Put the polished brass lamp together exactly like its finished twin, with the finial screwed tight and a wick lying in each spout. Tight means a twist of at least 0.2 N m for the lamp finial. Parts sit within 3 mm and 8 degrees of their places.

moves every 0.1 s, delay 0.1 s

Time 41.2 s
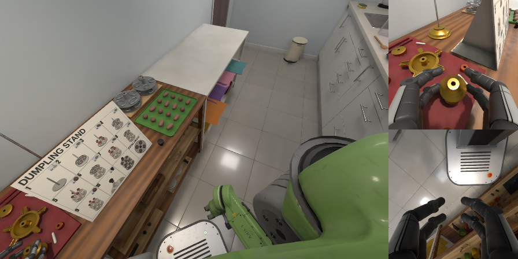C553 R528707285500600500406500465029t518477647i518523646m482523646r482477647e567629221 L360663250492557582600500509039t518528646i518472646m482467647r482533647e438625223 E479552

L485460522501507500500r500469490
L480452528501509500500m500532489r500468489
L477448531501511500500m500533489
L475447533501511500500m500534488r500467488
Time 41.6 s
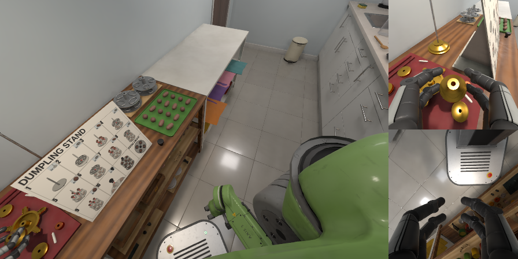C553 R528707285500600500406500465029t518477647i518523646m482523646r482477647e567629221 L353646260502556583600500498039t518528646i518472646m482467647r482533647e430619222 E479552

L475447534501511500500r500466488
L476448534500510500500m500535487
L478448536500508501500m500536487r500465487
L480449538499505501500r500464487e467472514
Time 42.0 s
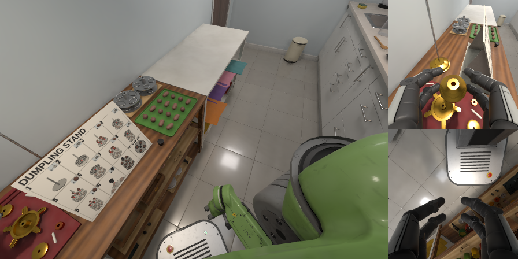C553 R528706285500600500406500465029t518477647i518523646m482523646r482477647e567629221 L343624274515556582598499482039t518528646i518472646m482468647r482533647e411606225 E479552

L482449540m500537486r500464486e471474517
L484450541r500463486e474474518
L486451542m500538485r500462485e477474519
L487453543499497501500m500539485e479475521
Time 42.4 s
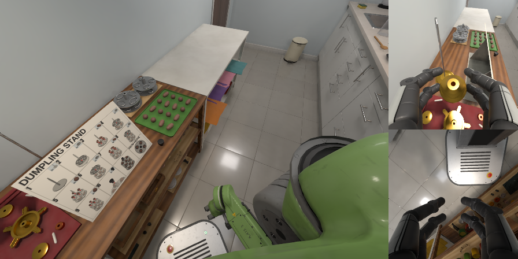C553 R528707285500600500406500465029t518477647i518523646m482523646r482477647e567629221 L336604291518557580598499478039t518528646i518472646m482468647r482533647e398594232 E479552

L489456541499496501500r500461484
L491462537500496501500m500540484
L494470529m500541484r500460484
L496479520501497501500
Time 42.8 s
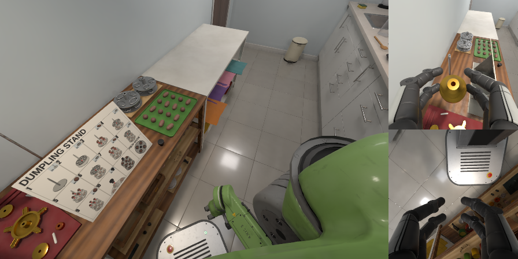C553 R528707285500600500406500465029t518477647i518523646m482523646r482477647e567629221 L331588308516558580598499481039t518528646i518472646m482468647r482532647e391583240 E479552

L498488511r500459484
L500495504
hold
hold
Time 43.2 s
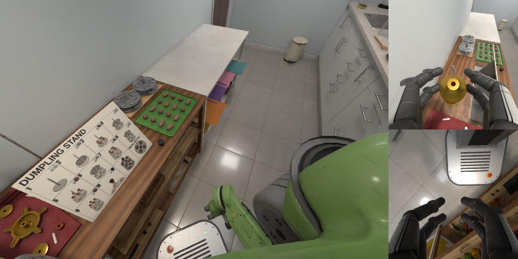C553 R528707285500600500406500465029t518477647i518523646m482523646r482477647e567629221 L330584313514557581599500483039t518528646i518472646m482468647r482532647e389580244 E479552

hold
hold
L503497507
L504496515
L506496524
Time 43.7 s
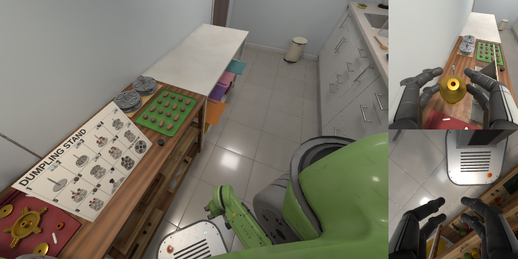C553 R528707285500600500406500465029t518477647i518523646m482523646r482477647e567629221 L330584314514557581599500483039t518528646i518472646m482468647r482532647e389580244 E479552

L507497528
L507499527
L506501522
L504502515
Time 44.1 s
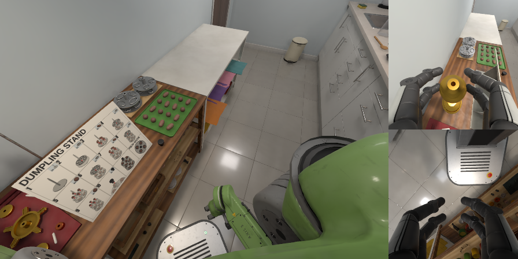C553 R528707285500600500406500465029t518477647i518523646m482523646r482477647e567629221 L332583325514557581599500483039t518528646i518472646m482468647r482532647e389579249 E479552

L503503507
L502505502
L502506500
L502506499
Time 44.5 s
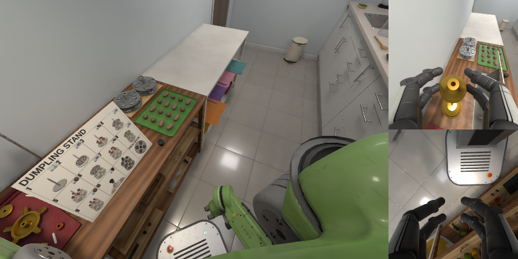C553 R528707285500600500406500465029t518477647i518523646m482523646r482477647e567629221 L333586330514557581599500483039t518528646i518472646m482468647r482532647e389581252 E479552

L502506499
L502503499
hold
hold
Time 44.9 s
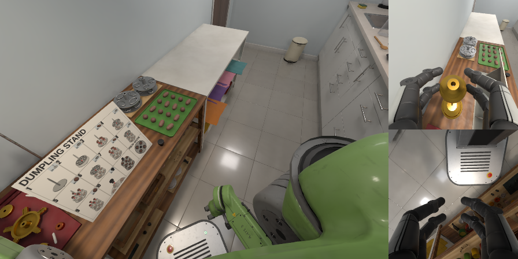C553 R528707285500600500406500465029t518477647i518523646m482523646r482477647e567629221 L333589330514557581599500483039t518528646i518472646m482468647r482532647e390583252 E479552

L502509499
L501521499
L501535499
L501543499
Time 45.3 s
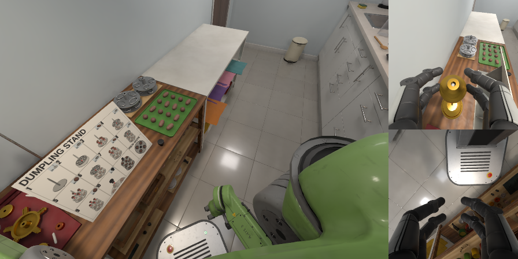C553 R528707285500600500406500465029t518477647i518523646m482523646r482477647e567629221 L333593330514557581599500483039t518528646i518472646m482468647r482532647e390585251 E479552

L502552499
L502555499
L501555499
L501555499
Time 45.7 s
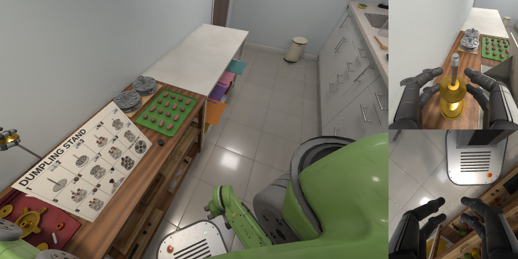C553 R528707285500600500406500465029t518477647i518523646m482523646r482477647e567629221 L333614330514557581599500483039t518528646i518472646m482468647r482532647e393597250 E479552

Re500499500 L502555499e505527498
L502556499m500540484e504525499
Re500500500 L501553499e503521499
L501550499
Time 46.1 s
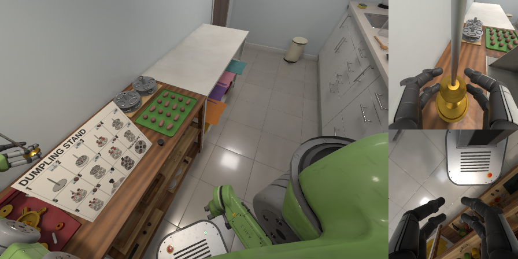C553 R528707285500600500406500465029t518477647i518523646m482523646r482477647e567629221 L333638330514557581599500483039t518528646i518472646m482468647r482532647e395607249 E479552

L501544499
L502540499
L501533499
L501525499
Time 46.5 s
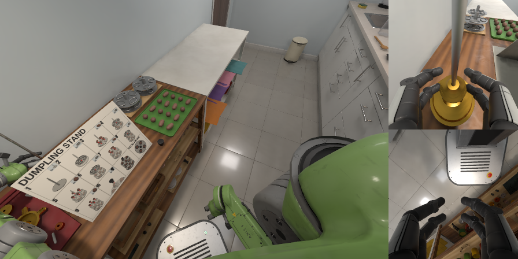C553 R528707285500600500406500465029t518477647i518523646m482523646r482477647e567629221 L333658330514557581599500483039t518528646i518472646m482468647r482532647e394612250 E479552

L501518499
L502512499
L501505499
hold
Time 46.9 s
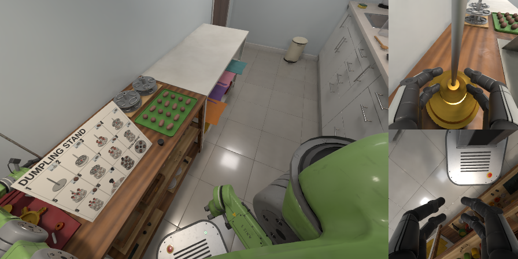C553 R528707285500600500406500465029t518477647i518523646m482523646r482477647e567629221 L333668330514557581599500483039t518528646i518472646m482468647r482532647e393614250 E479552

hold
hold
hold
hold
hold
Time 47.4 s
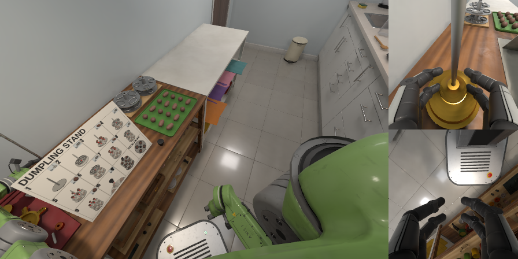C553 R528707285500600500406500465029t518477647i518523646m482523646r482477647e567629221 L332668330514557581599500483039t518528646i518472646m482468647r482533647e393614250 E479552

L501500499
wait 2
E507499
E527496
E558491
E592486
E622482
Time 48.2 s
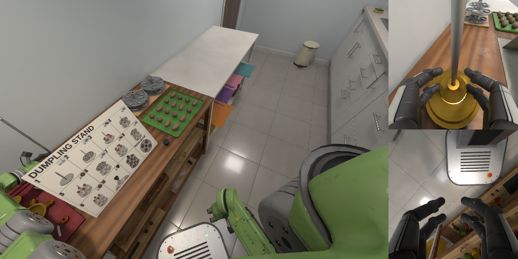C552 R533707282500600500404500473029t518477647i518523646m482523646r482477647e565629215 L342668344521557579597500475039t518528646i518472646m482468647r482533647e395614260 E484552

E642479
E652478
E650478
E638480
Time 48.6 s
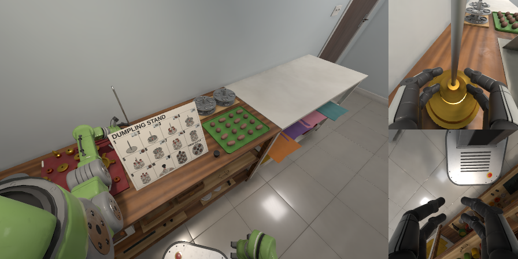C547 R554708257500600500404500528029t518477647i518523646m482523646r482477647e547630182 L424670410559557557569500428039t518528646i518472646m482468647r482533647e425616310 E516547

E613483
E580488
hold
hold
